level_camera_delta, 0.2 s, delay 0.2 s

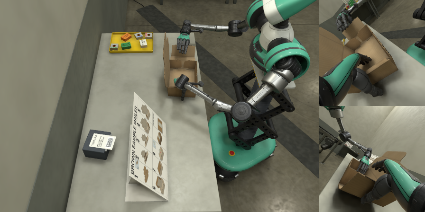R 156 1116 1345, -12 68 -73, -11 -74 -67, 96, tips 14 -12 122, 21 102 125, 4 102 125, -13 103 122, -28 100 104. L 135 1192 1087, -1 100 3, -8 2 -100, 96, tips 16 8 123, 21 -106 124, 4 -105 126, -13 -107 122, -28 -105 102. Base. Camera 1208, 0 77 63, 100 0 0

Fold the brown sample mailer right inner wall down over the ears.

R501478470487491501496t502508502i500500500m500500500r500500500l500502499 L501510500497500499500t500499501i500500500m500497501r500500500l500499500 B500500500
